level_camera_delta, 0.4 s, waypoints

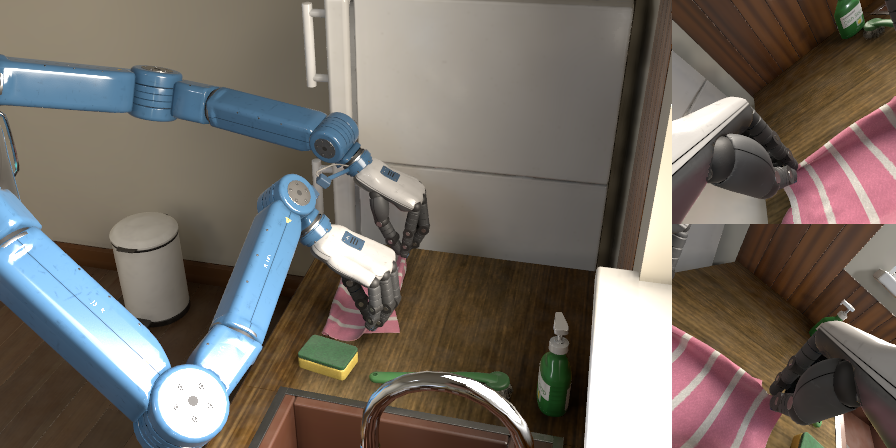R 34 939 1235, 11 99 -3, 96 -11 -26, 0, tips 21 54 178, 30 71 178, 5 69 178, -18 70 173, -40 73 155. L 102 947 1464, 9 99 -3, -95 10 29, 0, tips 21 -58 177, 30 -72 178, 5 -71 178, -18 -70 173, -39 -73 155. Camera 1001, -2 52 86, 100 4 0

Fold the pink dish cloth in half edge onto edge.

R500500500t502518494i499491497m500496498r500500500l500500500 L500500500500500500501t502485495i499509497m501505498r500500500l500500500
